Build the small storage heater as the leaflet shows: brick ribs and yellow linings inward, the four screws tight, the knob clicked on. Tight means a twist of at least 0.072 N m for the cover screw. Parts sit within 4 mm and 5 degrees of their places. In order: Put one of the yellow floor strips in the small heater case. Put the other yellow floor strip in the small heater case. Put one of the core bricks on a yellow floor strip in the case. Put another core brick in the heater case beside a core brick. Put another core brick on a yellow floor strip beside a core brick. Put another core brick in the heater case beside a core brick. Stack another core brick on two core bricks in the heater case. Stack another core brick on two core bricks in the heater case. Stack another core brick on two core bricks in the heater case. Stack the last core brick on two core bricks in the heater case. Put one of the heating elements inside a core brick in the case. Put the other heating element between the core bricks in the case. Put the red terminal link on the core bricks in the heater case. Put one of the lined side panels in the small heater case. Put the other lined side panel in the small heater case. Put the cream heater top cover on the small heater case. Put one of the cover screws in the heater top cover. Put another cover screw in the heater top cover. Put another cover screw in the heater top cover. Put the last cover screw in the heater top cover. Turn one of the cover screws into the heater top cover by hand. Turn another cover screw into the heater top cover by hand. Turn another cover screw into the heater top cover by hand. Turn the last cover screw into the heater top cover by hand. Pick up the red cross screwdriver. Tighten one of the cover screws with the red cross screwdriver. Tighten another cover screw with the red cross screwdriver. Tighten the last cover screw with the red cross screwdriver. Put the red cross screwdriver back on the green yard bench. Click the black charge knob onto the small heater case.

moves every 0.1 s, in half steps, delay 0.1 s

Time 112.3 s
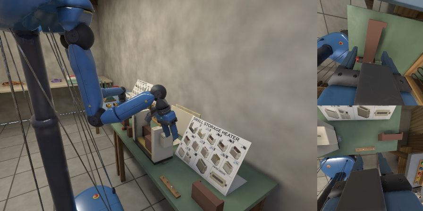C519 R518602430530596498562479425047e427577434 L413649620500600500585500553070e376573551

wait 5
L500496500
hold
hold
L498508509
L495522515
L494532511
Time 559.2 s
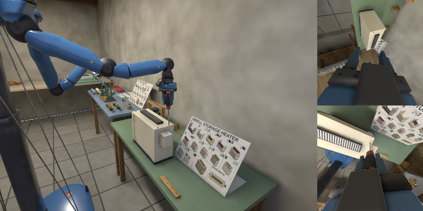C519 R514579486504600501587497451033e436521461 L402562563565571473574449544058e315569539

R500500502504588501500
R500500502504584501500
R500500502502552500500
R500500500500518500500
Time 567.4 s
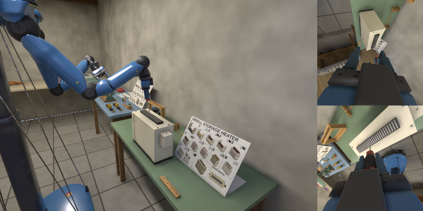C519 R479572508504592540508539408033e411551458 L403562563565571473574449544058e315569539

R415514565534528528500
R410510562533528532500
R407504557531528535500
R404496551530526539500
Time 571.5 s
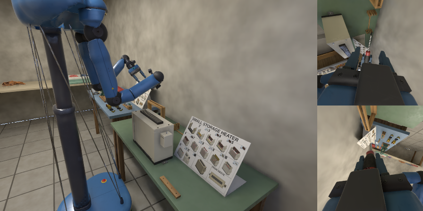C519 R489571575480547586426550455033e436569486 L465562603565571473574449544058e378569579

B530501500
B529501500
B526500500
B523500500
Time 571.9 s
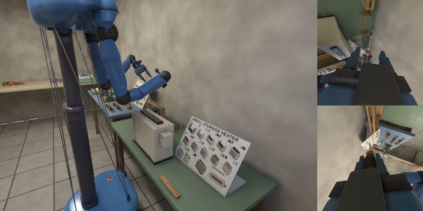C519 R500571583480547586426550455033e447569493 L477562611565571473574449545058e389569587

B521500500
B518500500
B515500500
B512500500
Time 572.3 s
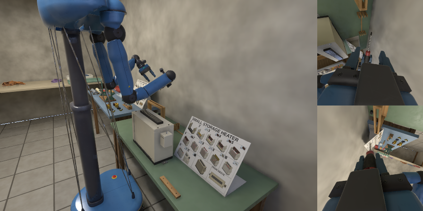C519 R509571588480547586426550455033e455569498 L485562616565571473574449545058e397569592

B509500500
B506501500
hold
hold
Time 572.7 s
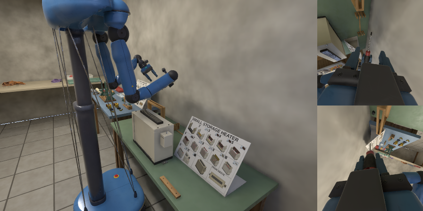C519 R512571590480547586426550455033e459569500 L489562618565571473574449545058e401569594

hold
hold
hold
hold
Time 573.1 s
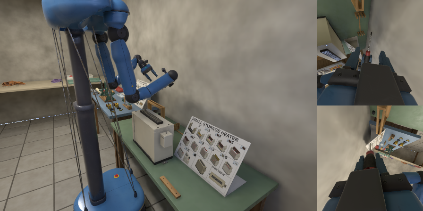C519 R512571590480547586426551455033e459569501 L488562618565571473574449545058e401569594

hold
hold
hold
R498496498 L503490485
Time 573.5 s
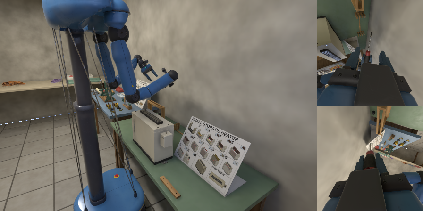C519 R512571590480547586426550455033e459569501 L488562618565571473574449545058e401569594

L508480468
L513466449
R502496500 L516458434498498500500
L513462440
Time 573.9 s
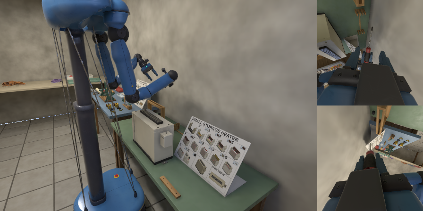C519 R512571590480547586426551455033e459569500 L490559612565571473574449545058e402569593

L507472460
L502484481
hold
hold
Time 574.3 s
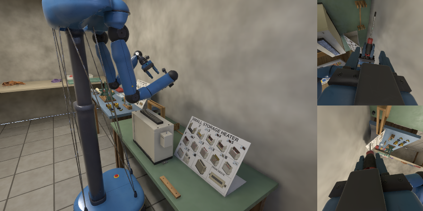C519 R512571590480547586426551455033e459569501 L492553602565571473573450546058e404568592

hold
hold
hold
hold
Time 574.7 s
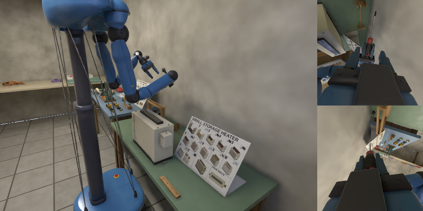C519 R512571590480547586426551455033e459569501 L492553602565571473573450546058e404568592

L509506496500500500503
L521518492500500500496
L534532485
L545544481500500500490
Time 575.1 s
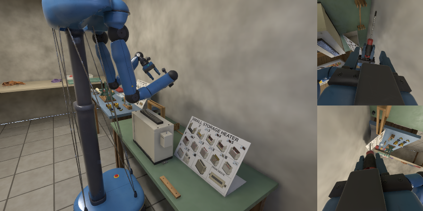C519 R512571590480547586426551455033e459569501 L495557601565571473573450546061e404569592

L549550478
L547548481
L544542483
L538536485
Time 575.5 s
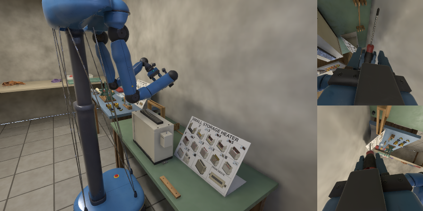C519 R512571590480547586426550455033e459569501 L506569597565571473574450546052e404569590

L526526489
L517514493500500500503
L511506494
L507504497
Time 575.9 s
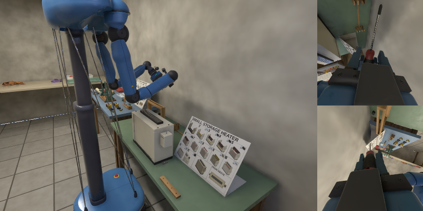C519 R512571590480547586426550455033e459569501 L511574594565571473574450545052e405569589

L504500499
L502496500500500500496
hold
L498496500500500500460
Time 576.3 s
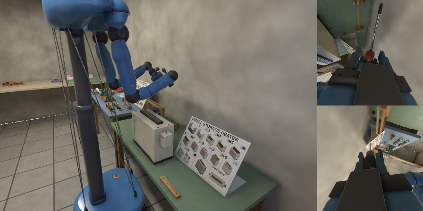C519 R512571590480547586426551455033e459569501 L512575594565571473574450545055e406568589

L498496500500500500460
L500494500500500500460
L500494500500500500462
hold
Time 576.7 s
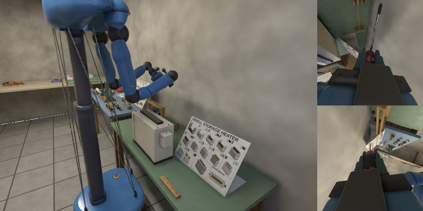C519 R512571590480547586426550455033e459569501 L512575594565571473574450545027e406568589

hold
hold
hold
R500496500500500500527
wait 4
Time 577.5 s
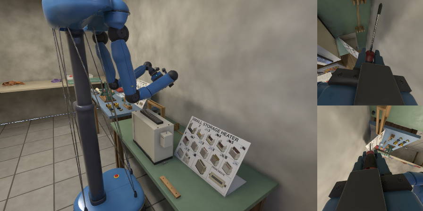C519 R512571590480547586426550455041e459569501 L512575594565571473574450545026e406568589

hold
R500490492
R502484479
R509474462
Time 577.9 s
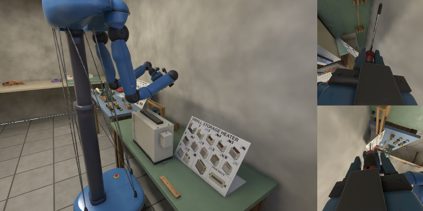C519 R512570589480548586426550455060e459569500 L512575594565571473574450545026e406568589

R513464442
R515456430
R517456428
R517456430
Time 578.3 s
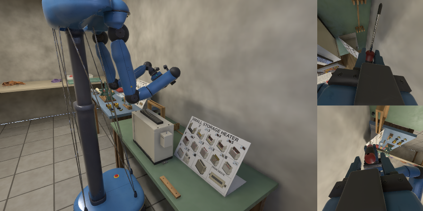C519 R515563576480547586426550455060e459569498 L512575594565571473574450545026e406568589

R517456430
R515460438
R510470455
R505480475 L496504501502502500500
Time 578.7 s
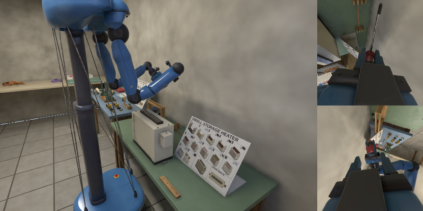C519 R519555561480547586426551455060e463568496 L512575594565571473574450545026e406568589

R502490489 L491522504509506502500
R500494498 L481546510515510505500
L470574514524518508500
L460590516529524511500
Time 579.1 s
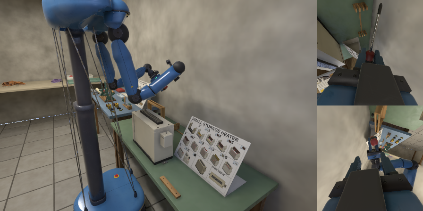C519 R519554559480547586426550455060e464568496 L509584595561575475578449536026e403569588

L454594515529526513500
L447592512527528513500
L443590511527530515500
L439588510525530515500
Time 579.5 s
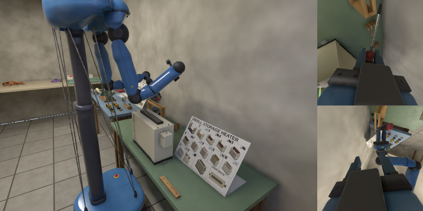C519 R519554559480547586426550455060e464568496 L499606599549585481587452508026e396570586

L434586507523532516500
L432582507523534514500
L428580506521534514500
L423578503519534517500
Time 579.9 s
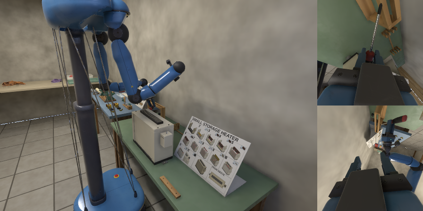C519 R519554559480547586426550455060e464568496 L484626600535593487590463477026e389570584

L421574501518536517500
L418570499516538517500
L416566500514538518500
L412562499512540518500
